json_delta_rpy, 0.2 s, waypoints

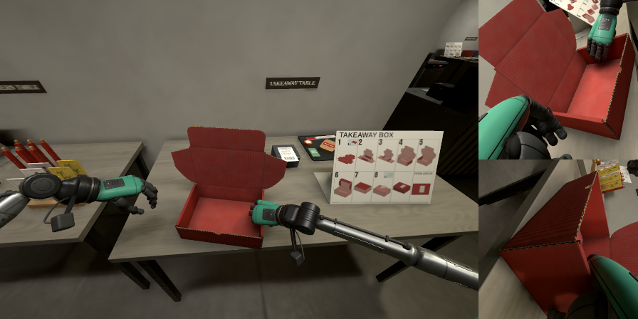R 458 -122 808, 53 -12 -84, 22 98 0, 5, tips 14 38 123, 21 57 125, 5 58 124, -12 59 121, -27 58 109. L 439 239 943, 10 -14 -98, -54 82 -17, 18, tips 15 -30 124, 21 -64 125, 4 -64 125, -13 -64 121, -27 -66 109. Base. Head -5 35. Camera 118 -7 1368, 77 -7 -63, -9 -100 1

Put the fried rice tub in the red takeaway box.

{"right": {"position": {"x": 12.9, "y": -9.9, "z": 0.1}, "rotation": {"roll": -0.1, "pitch": 0.0, "yaw": 2.0}, "grip": 0.00, "thumb": {"thumb_x": 1.0, "thumb_y": 16.4, "thumb_z": -6.4}, "index": {"index_x": -0.6, "index_y": -9.4, "index_z": -3.6}, "middle": {"middle_x": 0.1, "middle_y": -3.9, "middle_z": -1.5}, "ring": {"ring_x": 0.1, "ring_y": -0.9, "ring_z": -0.2}, "little": {"little_x": 0.4, "little_y": -2.2, "little_z": -0.7}}, "left": {"position": {"x": -0.2, "y": 5.7, "z": 0.1}, "rotation": {"roll": 0.1, "pitch": 0.0, "yaw": 0.8}, "grip": 0.22, "thumb": {"thumb_x": 0.1, "thumb_y": 1.5, "thumb_z": 0.0}, "index": {"index_x": 0.0, "index_y": -1.2, "index_z": 0.0}, "middle": {"middle_x": 0.0, "middle_y": -1.3, "middle_z": 0.0}, "ring": {"ring_x": 0.0, "ring_y": -1.1, "ring_z": 0.0}, "little": {"little_x": 0.0, "little_y": -1.1, "little_z": 0.0}}}
